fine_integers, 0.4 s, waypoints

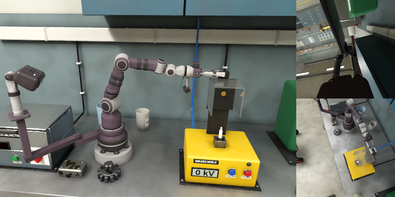R 297 319 1295, 70 71 -4, -71 70 -1, 14. Camera 804 -436 1534, -73 58 -37, 62 78 0
29677,31893,129534,-6430,15099,5996,1370

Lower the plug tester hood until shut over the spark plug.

33575,28105,128391,-3741,16442,8870,47
